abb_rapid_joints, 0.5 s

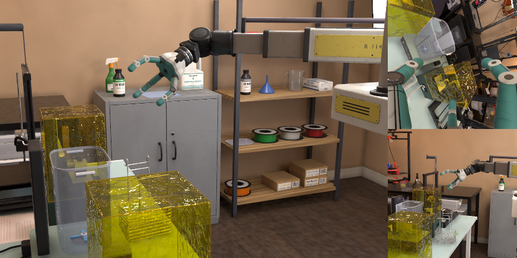R joints -54 96 73 54 -58 -12, 350 695 448, -24 83 -50, 73 50 47, 123, tips 0 -70 146, 60 35 147, -60 35 147. Torso joints 831. Camera -942 1037 650, 91 -35 -24, -36 -93 0
MoveAbsJ [-53.8,95.6,73.2,53.8,-58.4,-11.9], vmax, fine, tool0;
g_MoveTo 123.3;
Set_thumb [0.0,-69.8,146.4];
Set_index [60.2,34.9,146.7];
Set_middle [-60.1,34.9,146.7];
Set_torso [831.4];

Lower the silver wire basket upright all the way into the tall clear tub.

MoveAbsJ [-53.9,95.6,73.2,53.7,-58.3,-11.8], vmax, fine, tool0;
g_MoveTo 123.8;
Set_thumb [0.0,-70.0,146.3];
Set_index [60.4,35.2,146.6];
Set_middle [-60.4,35.2,146.6];
Set_torso [791.7];
